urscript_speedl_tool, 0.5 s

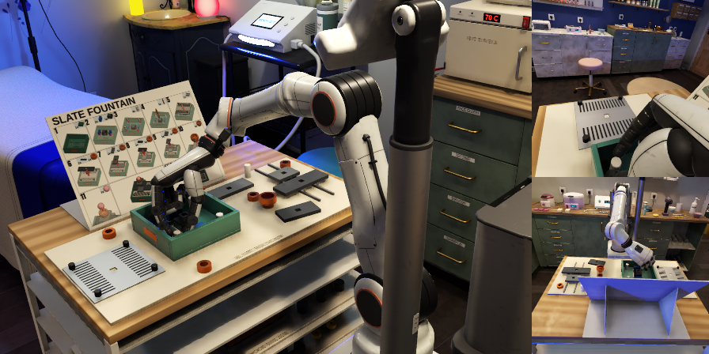R -235 679 1155, -1 88 -47, -100 -4 -4, 9, tips 21 43 177, 22 84 177, 9 64 89, -15 61 80, -31 59 72. Base. Camera 740, -2 43 90, 100 5 0

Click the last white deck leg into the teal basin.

speedl(in_tool([-0.037, -0.036, -0.129, -0.16, -0.01, 0.29]), a=5)
rq_move(236)
set_thumb([0.002, 0.003, 0.000])
set_index([0.000, -0.006, 0.000])
set_middle([0.000, -0.008, 0.011])
set_ring([0.001, -0.001, 0.011])
set_little([-0.002, -0.001, 0.009])
set_base([0.000, 0.000, 0.000])
